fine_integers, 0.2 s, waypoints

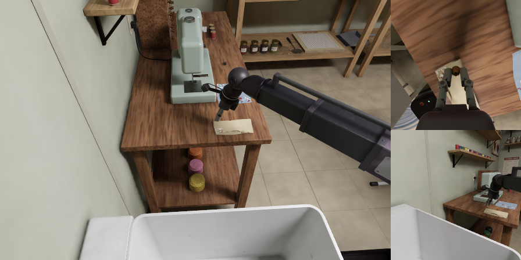R 610 -593 808, 29 -10 -95, -35 -94 0, 16. Camera 725 120 1466, -2 -70 -71, -100 5 -2
60966,-59264,80786,30044,-5366,4802,1574

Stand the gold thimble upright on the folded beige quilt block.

54675,-57032,80799,29983,-5315,4691,1285
